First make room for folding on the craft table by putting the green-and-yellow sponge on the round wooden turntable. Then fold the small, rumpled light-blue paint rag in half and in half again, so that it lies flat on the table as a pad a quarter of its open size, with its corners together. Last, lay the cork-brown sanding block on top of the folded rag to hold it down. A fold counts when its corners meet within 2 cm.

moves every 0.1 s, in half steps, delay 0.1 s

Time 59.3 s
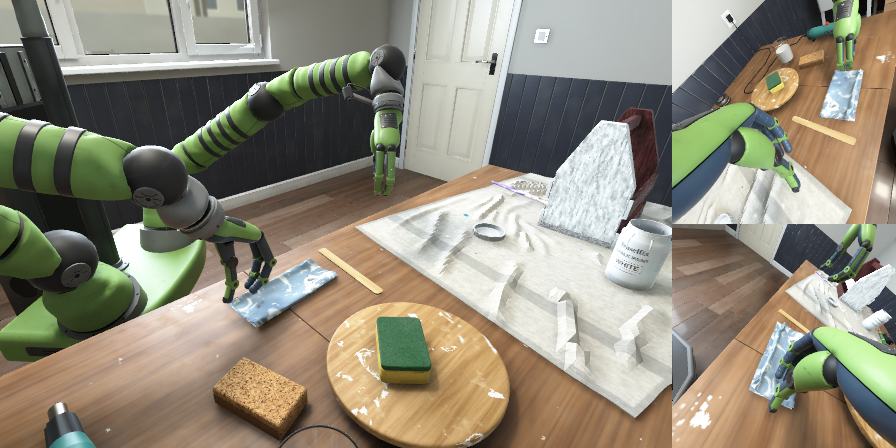C528 R460599375497600497573504568028t515519647i523563643m506562644e354522339 L525574436499600509494491599037t515485647i523433644m506433644e453543509

L424526472502462500500
L406534467502452502500
L387542459502442502500e420416541
L376548454502434502500e410414520
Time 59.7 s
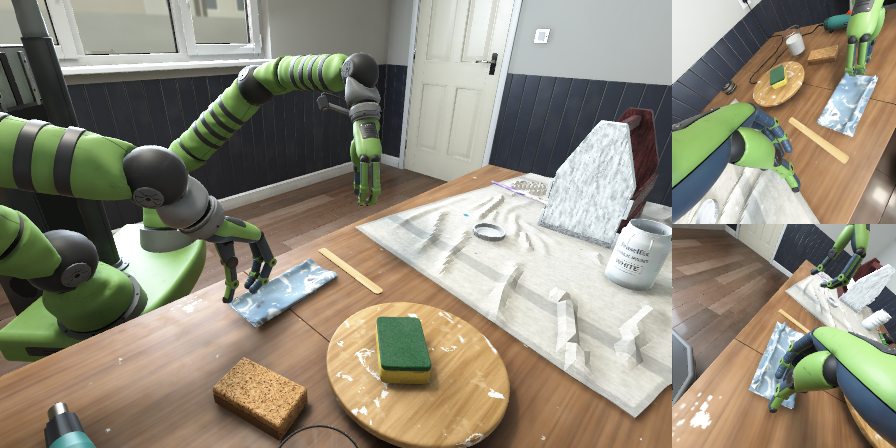C528 R460599375497600497573504568028t515519647i523563643m506562644e354522339 L512579431496599510472489595037t515485647i523433644m506433644e446533517

L372548454502432500500e407420499
L378546456502436502500e411430478
L397546461500444502500
L418548467500454502500
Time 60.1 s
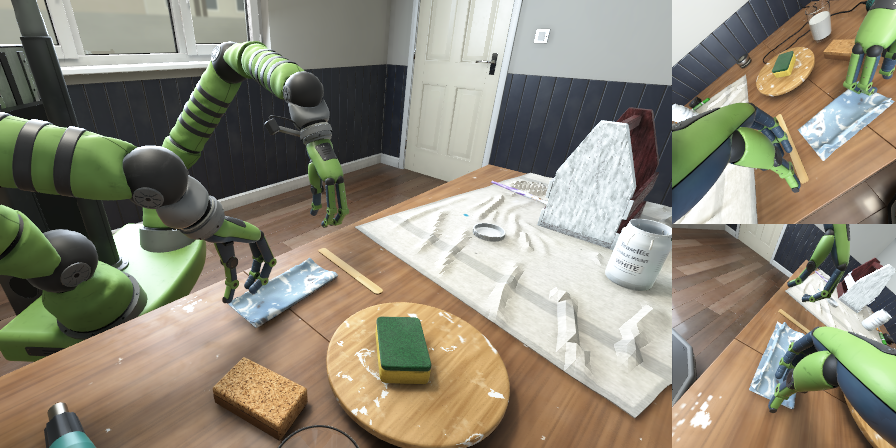C528 R460599375497600497573504568028t515519647i523563643m506562644e354521339 L491588423492599510437487577037t515485647i523433644m506433644e430519518

L442554472500470500500
L461558476
L478554482
L486546487
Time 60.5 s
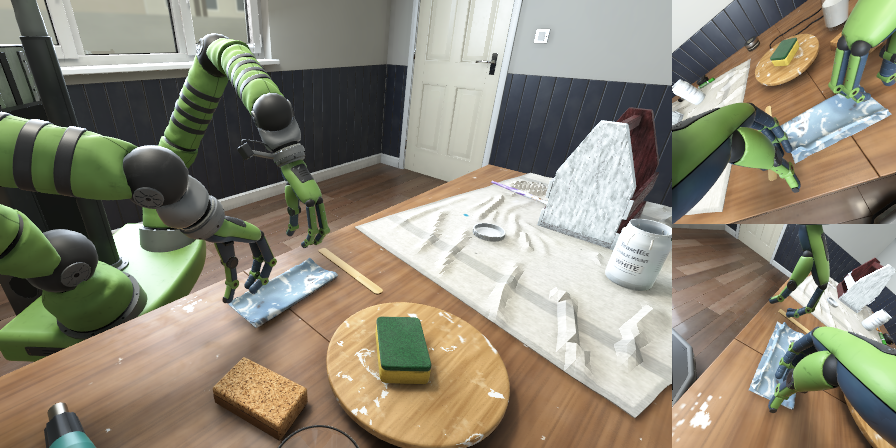C528 R460599375497600497573504568028t515519647i523563643m506562644e355521339 L481597418490599508425487565037t515485647i523433644m506433644e423514513

L493532491
L499524494
L506516495
L507512495
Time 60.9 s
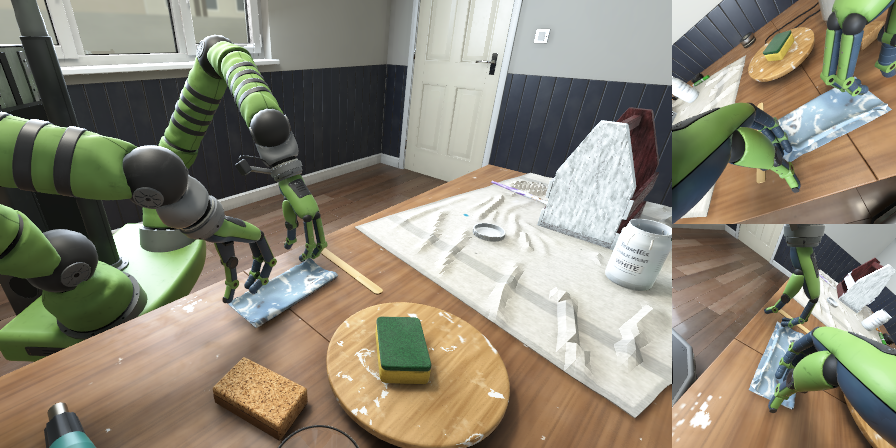C528 R460599375497600497573504568028t515519647i523563643m506562644e354521339 L480603416490599508425487565037t515485647i523433644m506433644e424515510

L507510495
R498500502 L507510495
R500516502500498500500 L504508498
R502536502500496500500 L502508500
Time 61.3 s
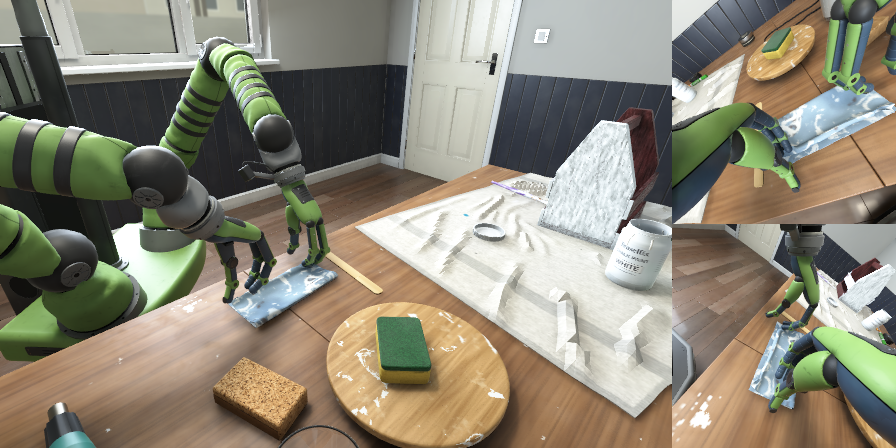C528 R460599375497600497573504568028t515519647i523563643m506562644e354521339 L482606415490599508425487565037t515485647i523433644m506433644e426516508

R502546502 L498508502
R502544502500496500500 L498508502
R500528502
hold
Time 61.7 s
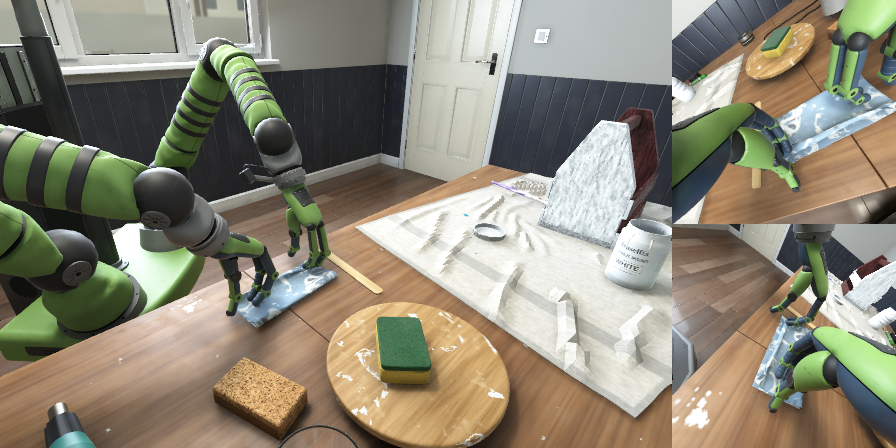C528 R460607375497600497571504570028t515519647i523563643m506562644e358521339 L482607415490599508425487565037t515485647i523433644m506433644e426517508

Li500500499
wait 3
R498500502 L498502502m500499500
R498502502 L498504502i500500501
hold
R498502500 Lm501498500
R498504500i500500501 L496506502
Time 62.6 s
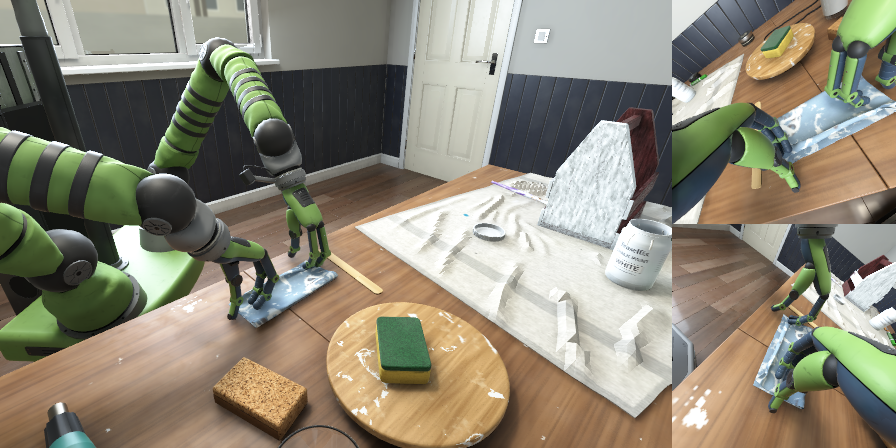C528 R460608376497600497571504570028t515519647i523562643m506562643e358521339 L482607415490599508425488565037t515485647i523434644m506433643e426517508

Rt500502500i500499501m500498501
R500502502i500500501m500499500 Li500499501
R500504504t500506500i500498499m500498499
R503504506t500510500i499495498m500497498
R503502508t500509500m500497499 L496504504i500498501m499499501
R505500507t501510500i500495499m500497500
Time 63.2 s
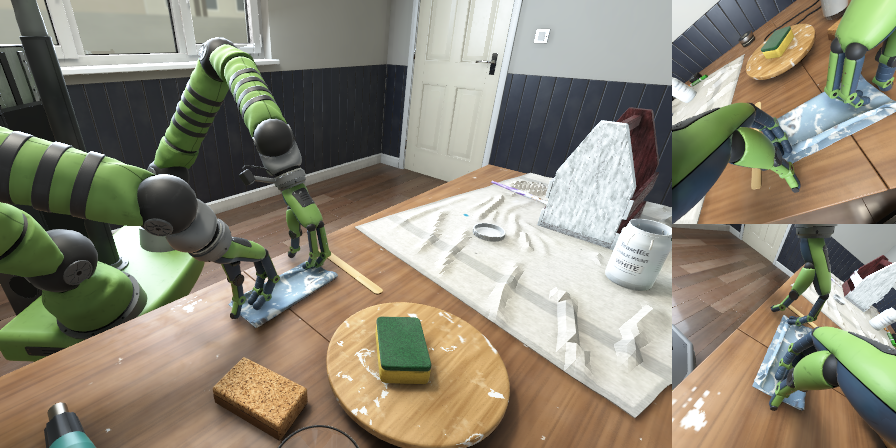C528 R461608376497600497571504570021t515523647i523559642m506559643e359520339 L482607415491599507425488565037t515485647i523434644m507433643e426517508

R505502507t501511500i500495499m500496500 Lm499500501
R505502507t501510500i500495500m500496500 L498506502
R505502507t500509500i500495500m500496500
R505502507t501509500i500496500m500496500 Li501498500
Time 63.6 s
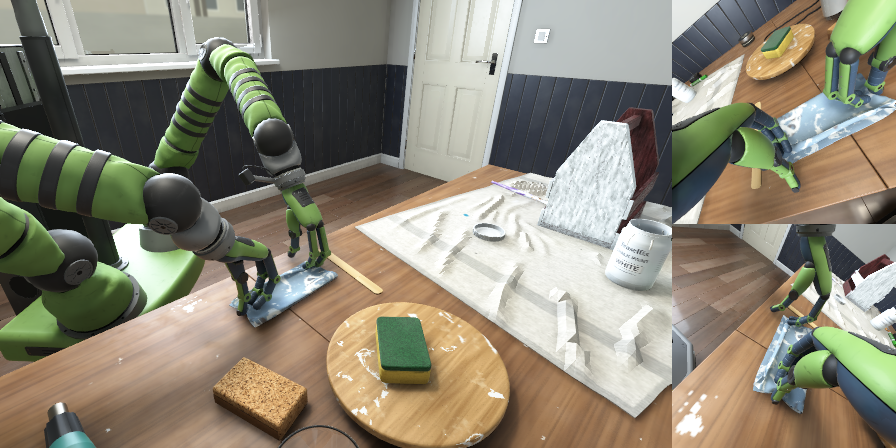C528 R462608377497600497571505570008t515531647i522553641m506555642e361519340 L482607415491599507425488565037t515485647i523434644m506433644e426517508

R505504507t501509499i500496499m500496499
Rt501509499 Lm501499501
Rt501510499i499497499m500497499 Li501497501
Ri499496499m500497500
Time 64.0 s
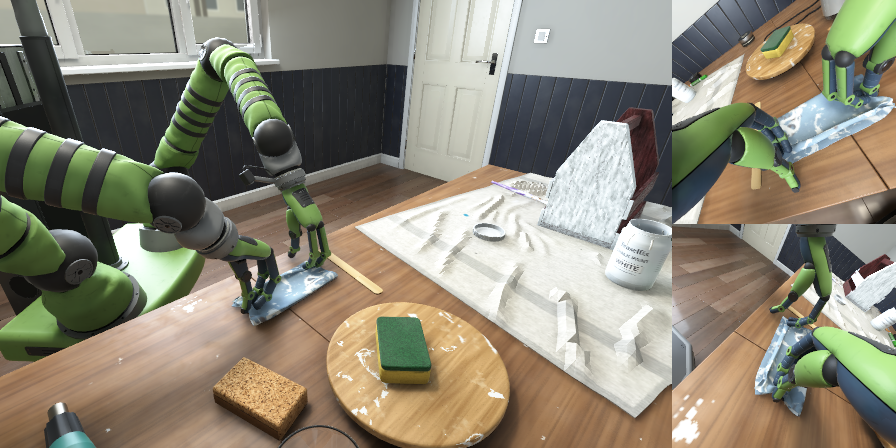C528 R463608378497600497571505570001t515533646i523549641m506550642e362519341 L482607415491599508425488565036t515485647i523434643m506433644e426517508

hold
Rt501511499i500496499m500497500 L496504502
Ri500496499
R498502502 L496502502
Rt501512499i499495499m500497499 L496484502i500497501
L498458504
L507434507500504500500m499499500
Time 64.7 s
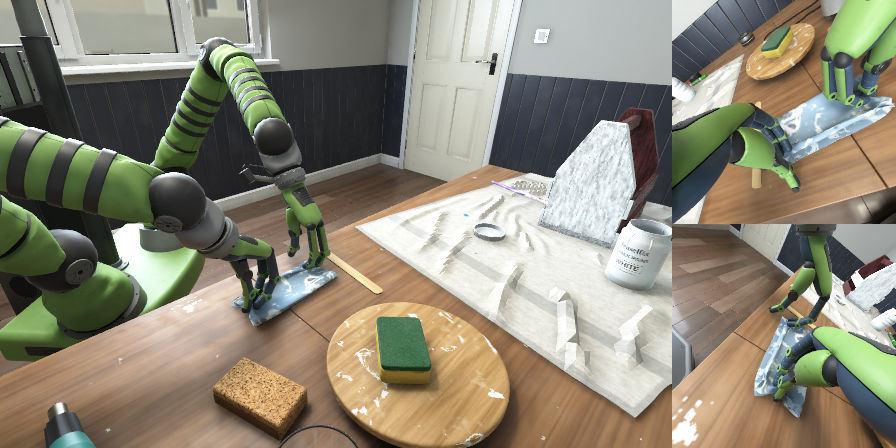C528 R463608378497600497571504570000t515533646i523548642m506548642e362519341 L482606415490599508425487565038t515485647i524431644m507432645e426517508

R498502502m499496499 L517420512500510500500i500501500m499500499
R498496502t501513499 L545424527500522500500i500502499m500501499
R498490502 L573430544498538500500
R500484504i499495498 L599436559498550498500
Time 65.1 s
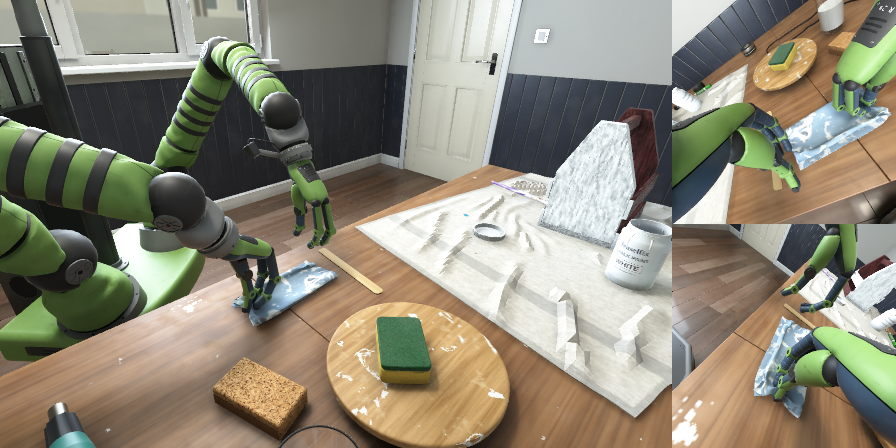C528 R463608378497600497571504570000t514534646i523548642m506548643e362519341 L487594417491599509431487571038t515485647i523432644m506433644e426516511

R500478504 L612436566496556498500
R500476504i499494498 L610440564496556498500
R500476502 L604444561496552498500
R500476502 L589452554496546498500
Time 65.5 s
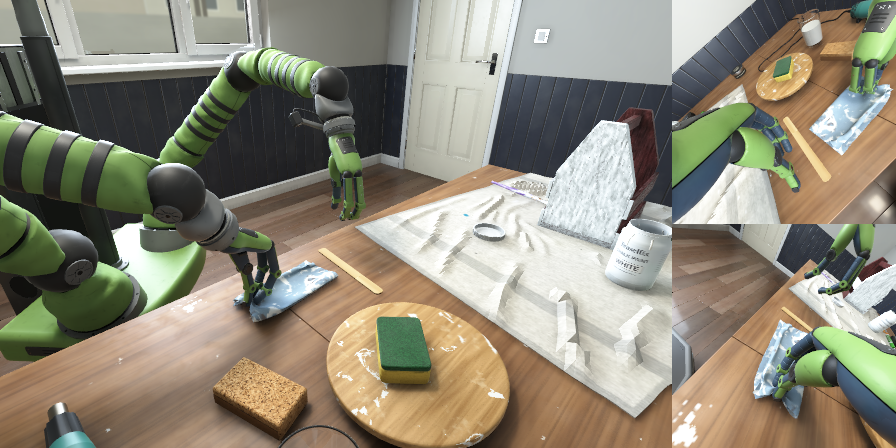C528 R463605378497600497571504570000t514534646i523547643m506548643e361519341 L506583428495599509457489590037t515485647i523433643m506433644e437525519

R500476504 L576460546498538498500
R500478504m500496499 L556470536498530498500
R498480502 L541478525500522498500
R498486502 L524486515
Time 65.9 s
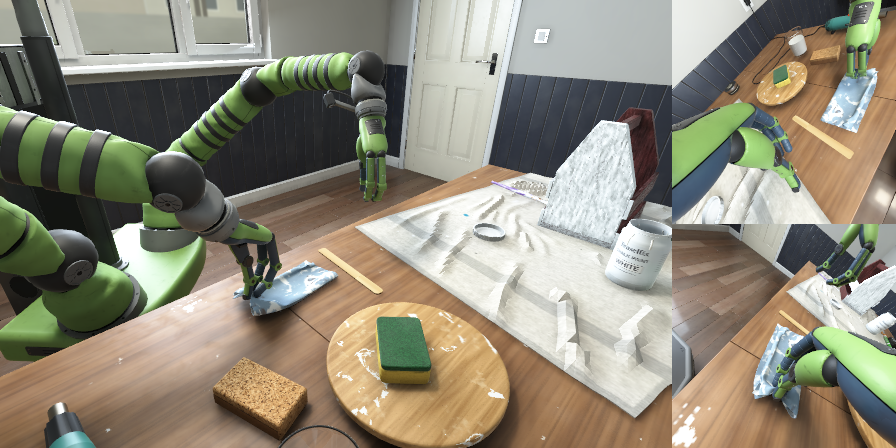C528 R464601378497600497571504570000t514534646i523547643m506548643e360519341 L519576435498600508478491597037t515485647i523433643m506433644e447534518

Rt501513499 L509492507500506500500
hold
L498498502
hold
